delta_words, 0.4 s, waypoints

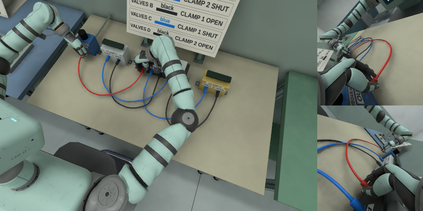R -79 642 438, -1 100 -1, -95 0 31, 9, tips 14 28 105, 21 50 106, 5 49 106. L -384 643 528, 0 100 -1, -86 0 51, 9, tips 14 -26 105, 21 -48 106, 5 -47 106. Base. Camera 687, 0 93 37, 100 0 0

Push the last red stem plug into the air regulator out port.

R right 1 away 1 tipaway 0 close 9t497508497i499494498m500496498 L right 2 away 1 cw 1 close 9t500488496i498506498m500506497 B500500500
